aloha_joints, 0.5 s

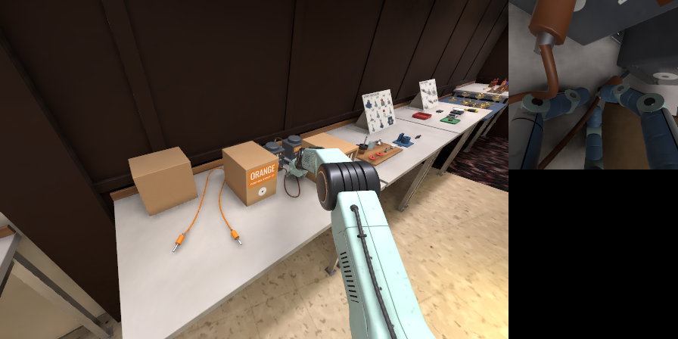R joints 26 46 61 14 20 49, 717 -348 17, 63 -28 -72, -1 -94 35, 15, tips 0 -13 145, 15 9 146, -13 9 146. Torso joints 154. Base. Camera 62 174 564, 76 -34 -55, -41 -91 0
[0.452, 0.798, 1.057, 0.241, 0.350, 0.853, 0.11, 0.000, -0.013, 0.145, 0.015, 0.009, 0.146, -0.013, 0.009, 0.146, 0.154, 0.000, 0.000, 0.000]

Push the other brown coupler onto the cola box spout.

[0.446, 0.822, 1.032, 0.195, 0.355, 0.913, 0.04, 0.000, -0.009, 0.147, 0.013, 0.007, 0.146, -0.008, 0.004, 0.147, 0.154, 0.000, 0.000, 0.000]
